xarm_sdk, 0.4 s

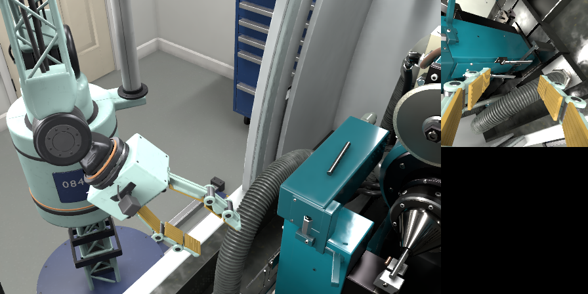R 617 217 1085, 22 65 -73, -23 -70 -68, 94. Base. Camera 1173 13 1777, -72 29 -63, 37 93 0
arm.set_servo_cartesian([617.0, 216.7, 1085.0, -137.1, -0.1, -18.4])
arm.set_gripper_position(454)
base.move(0.0, 0.0, 0.0)

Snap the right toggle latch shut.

arm.set_servo_cartesian([606.9, 205.3, 1123.5, -139.9, 0.4, -19.1])
arm.set_gripper_position(786)
base.move(-0.1, -0.1, 0.0)
